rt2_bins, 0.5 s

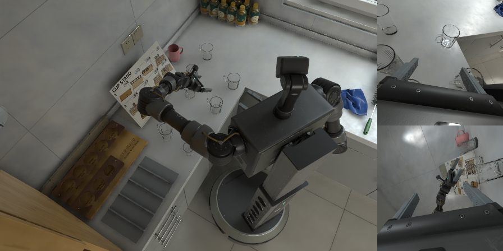R 342 -85 196, 90 39 20, 12 21 -97, 110. L 581 20 137, 3 -75 -66, -100 -3 -1, 103. Base. Camera -294 550 1468, 45 -21 -87, -49 -87 -5

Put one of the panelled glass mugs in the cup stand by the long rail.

0 128 128 128 128 128 128 0 128 129 129 128 128 128 15 128 128 93
